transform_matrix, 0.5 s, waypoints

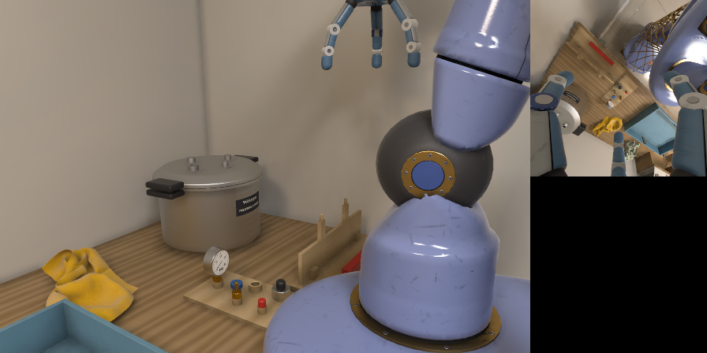R 153 -281 426, 0 0 -100, 2 100 0, 138, tips 0 -77 147, 67 38 147, -67 38 147. Base. Camera 80 455 413, 33 -91 -25, -94 -34 -3
matrix: -1.000 0.020 -0.004 0.153 0.020 1.000 0.001 -0.281 0.004 0.001 -1.000 0.426; gripper: 0.138; thumb: 0.000 -0.077 0.147; index: 0.067 0.038 0.147; middle: -0.067 0.038 0.147
base: 0.000 0.000 0.000

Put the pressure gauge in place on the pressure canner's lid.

matrix: -0.995 0.099 -0.002 0.251 0.099 0.995 -0.004 -0.256 0.002 -0.004 -1.000 0.339; gripper: 0.103; thumb: 0.000 -0.062 0.147; index: 0.049 0.028 0.147; middle: -0.049 0.028 0.147
